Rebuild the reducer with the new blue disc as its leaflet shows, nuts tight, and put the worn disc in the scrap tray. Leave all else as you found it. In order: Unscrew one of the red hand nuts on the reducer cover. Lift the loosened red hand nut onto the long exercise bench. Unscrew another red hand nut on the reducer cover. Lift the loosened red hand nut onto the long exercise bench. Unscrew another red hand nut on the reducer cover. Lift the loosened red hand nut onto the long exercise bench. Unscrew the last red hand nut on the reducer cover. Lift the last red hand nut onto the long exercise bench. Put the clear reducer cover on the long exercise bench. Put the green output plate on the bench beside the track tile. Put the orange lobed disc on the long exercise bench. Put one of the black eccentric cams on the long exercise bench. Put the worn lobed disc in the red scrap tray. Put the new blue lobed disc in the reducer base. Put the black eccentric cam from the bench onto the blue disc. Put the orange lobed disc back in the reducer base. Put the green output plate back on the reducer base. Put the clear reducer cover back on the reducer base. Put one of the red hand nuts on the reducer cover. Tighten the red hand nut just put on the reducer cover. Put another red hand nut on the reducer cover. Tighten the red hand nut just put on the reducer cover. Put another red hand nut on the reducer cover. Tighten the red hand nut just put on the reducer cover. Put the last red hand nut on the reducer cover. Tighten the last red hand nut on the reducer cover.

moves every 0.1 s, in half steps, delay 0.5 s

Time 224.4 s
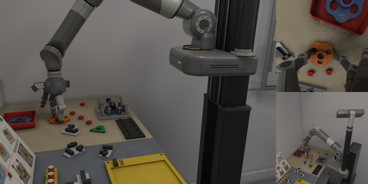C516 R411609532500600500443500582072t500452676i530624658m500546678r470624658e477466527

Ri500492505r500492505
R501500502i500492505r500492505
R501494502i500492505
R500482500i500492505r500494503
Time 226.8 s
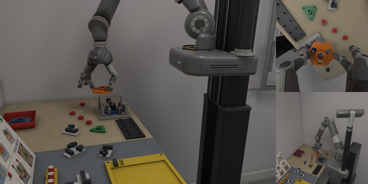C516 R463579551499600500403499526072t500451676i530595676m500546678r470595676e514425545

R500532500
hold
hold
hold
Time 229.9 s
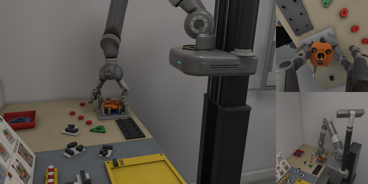C516 R471597554500600501401500516073t500450676i530595676m500546678r470595676e502434549

R500510500
R500508500
R500508500
hold
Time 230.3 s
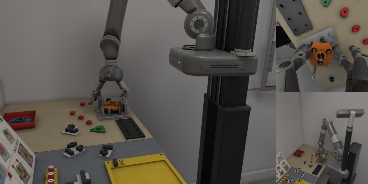C516 R471599554500600501401500516073t500450676i530595676m500546678r470595676e500436549

R500500500
hold
hold
hold
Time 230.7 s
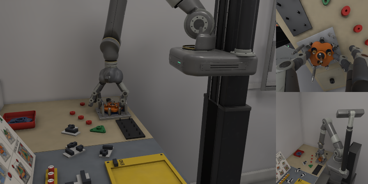C516 R471601554500600501401500516073t500450676i530595676m500546678r470595676e499437549

hold
hold
R500498500
R500498500497500500500t500509499i500504498m500487498r500504498
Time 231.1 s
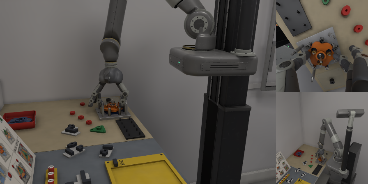C516 R471601554500600501401500516073t500450676i530595676m500546678r470595676e499437549

Rt500499500i500516491m500499500r500515492
R501498502500500500500t500489500i500517491m500511500r500522487
R502496499t500487500i500524484m500514500r500521487
R500494497i500514489m500514500r500515489
R500486500i500508493m500507500r500510492
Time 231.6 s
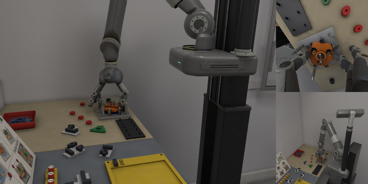C516 R471601554500600500401500516073t500450676i530595676m500546678r470595676e499437550

R500474503i500505495
R500452500
R500434497500498500500
R499434490500492500500
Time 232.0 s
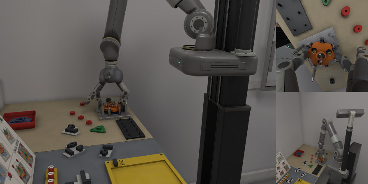C516 R471600554500600500401500516096t500439677i530619662m500558678r470619662e500437550

R497448479499480498500
R490468455499460498500
R486486435500440500500
R483496417502424499500
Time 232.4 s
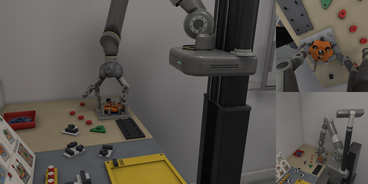C516 R471590554499600500401499515100t500437676i530624657m500561678r470625657e508429549

R481498405500414500500
R482500399500410500500
R483504401500410500500
R483514407500416500500
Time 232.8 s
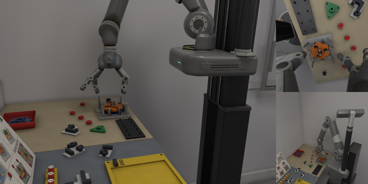C516 R469582544500600500401500486100t500437676i530624657m500561678r470625657e514425545

R485526415499424498500
R488546434497442500500
R490564455498460501500
R496568477498478501500
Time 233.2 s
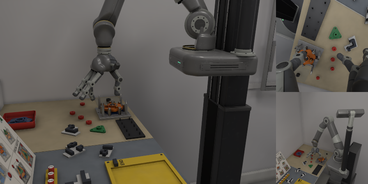C516 R465582523500600500433500426100t500437676i530624657m500561678r470625657e510427539

R499560490498492501500
R502534499
R501510502
hold
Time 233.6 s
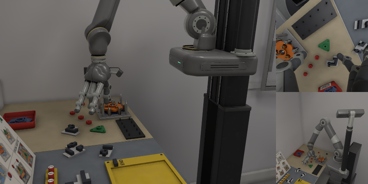C516 R462592508501600500473500404100t500437676i530624657m500561678r470625657e499435534

hold
R498502501t500505500m500497500
R498506501t500513500m500489500
R500508500m500489500
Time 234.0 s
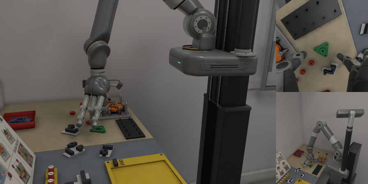C516 R462601507500600500477500403100t500437676i530624657m500561678r470625657e494441531

R500508500m500489500
R500508500m500488500
R500508500t500506500m500488500
R501506502t500511500m500489500
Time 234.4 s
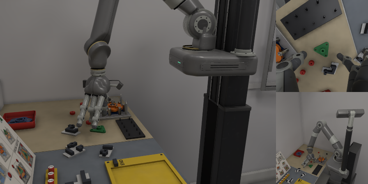C516 R462601507500600500477500403097t500439676i530624657m500559678r470625657e494441531

R501506502t500512500m500494500
R500508500t500503499m500495499r500499500
R498508501t500513497i500497503m500478494r500497503
R500506500t500504499i500500501m500494499r500499500
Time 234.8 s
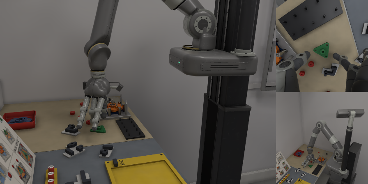C516 R462603507500600500477500403072t500449676i530624657m500545678r470625657e493442530

R501506502t500515497i500496503m500483495r500496504
R500514500t500498501i500502499m500511503r500501499
R500522500r500505496
R500520500t500494502r500504496
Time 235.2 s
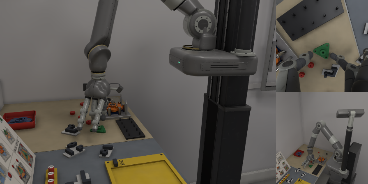C516 R462605507500600499477499403054t500459676i530624657m500536678r470624658e492443529

R500512500
R500506500r500502498
Rr500503497
hold
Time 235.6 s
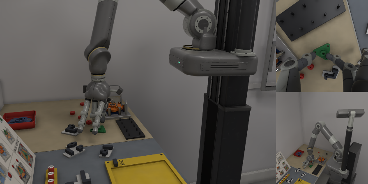C516 R462608507500600499477500403041t500465675i530624658m500530677r470623658e490446528

Rr500504496
Rt500504500m500495500r500503497
Rt500512500m500488500
Rt500512500m500488500
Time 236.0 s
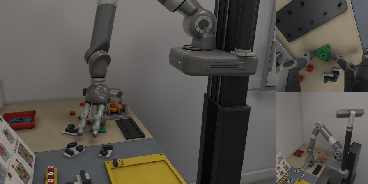C516 R462610507500600500477500403049t500463676i530625657m500535678r470622660e489447527

Rt500512500m500487500
Rt500502499m500496498
Rt500505497i500495504m500490496r500501499
Rt500509496i500493506m500485494r500497502
Ri500493506m500484495r500493505
Rt500510497i500492506m500484495r500493505
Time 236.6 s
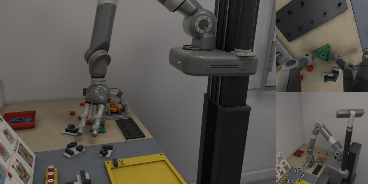C516 R462609507500600500477500403037t500469676i530625657m500529679r470621660e489447527

Ri500492506r500496503
R501500502i500492506r500499501
R501494502i500492505
R500484500i500492505r500501499
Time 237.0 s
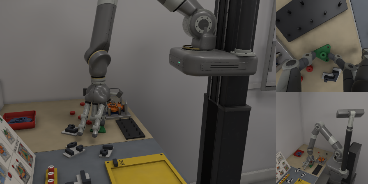C516 R462609507500600499477499403037t500469676i530620661m500529678r470617664e489447527

R500466500i500492505
R501448502i500492505
R501424502i500493504r500497502
R501410504i500496502r500495503
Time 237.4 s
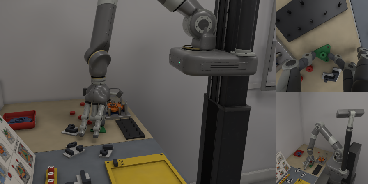C516 R462609507500600499477499403037t500469676i530611668m500529678r470608671e489447528

R503414519
R507426536i500498501r500498501
R510444557r500498501
R514464575
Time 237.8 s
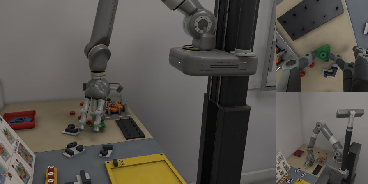C516 R462602507500600499477499403037t500469676i530603673m500529678r470608670e493442530

R516482589
R517494596i500499500r500498501
R520500599502500499500
R519502598
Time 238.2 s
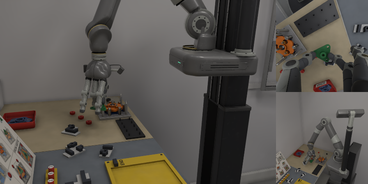C516 R463582513499600500477499403037t500469676i530598675m500529678r470603673e509428541

R517502593i500498500r500498501
R518506588
R514518568
R510532545
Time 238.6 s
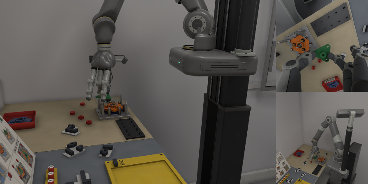C516 R466579530500600499477499403037t500469676i530597676m500529678r470602673e515425549

R503544521
R501546507
R501528502
R500508500
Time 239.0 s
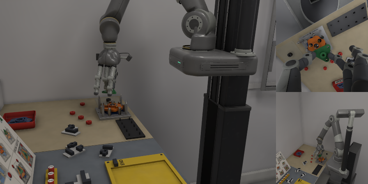C516 R471579550500600500477499403037t500469676i530594676m500529678r470600674e519425559

hold
hold
R500500500
R502504499
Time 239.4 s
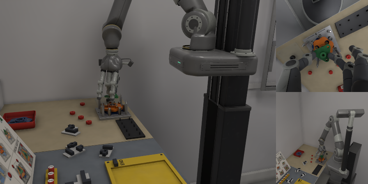C516 R472589557500600500477500403037t500469676i530594676m500529678r470600675e512430563

R502508499500498500500
R499512498
R499512498
R500512500
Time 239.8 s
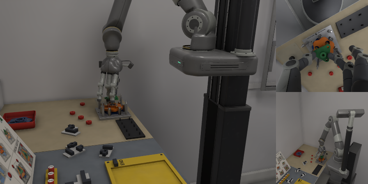C516 R472589557500600500477500403037t500469676i530594676m500529678r470600675e512430562

R501510502
R500510500
R500510500
R500510500
